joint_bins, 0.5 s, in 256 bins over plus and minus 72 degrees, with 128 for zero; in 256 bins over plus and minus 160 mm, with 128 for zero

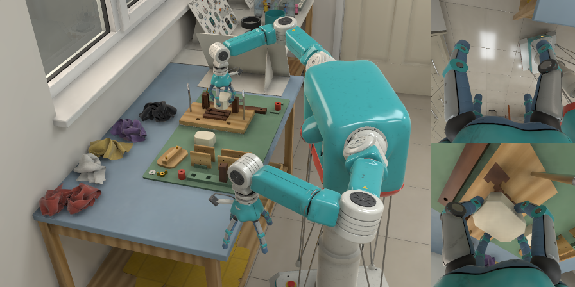R joints 44 92 -47 101 94 -82 -46, 407 -503 121, 0 0 -100, 38 93 0, 75, tips 0 -49 123, 33 0 123, 0 39 123, -34 0 123. L joints 66 92 -53 117 -77 92 -18, 384 397 219, 0 0 -100, 51 -86 0, 126, tips 0 73 123, 73 0 123, 0 -73 123, -73 0 123. Torso joints 406. Base. Camera 460 1419 1224, -1 -82 -57, -100 5 -6

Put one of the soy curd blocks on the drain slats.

125 125 126 127 125 131 128 122 128 128 128 127 128 128 128 128 128 128 128 128 128 128 128 128 128 128 128 255 128 128 128 128 128 128 128 128 128 128 128 128 128 128 128 128
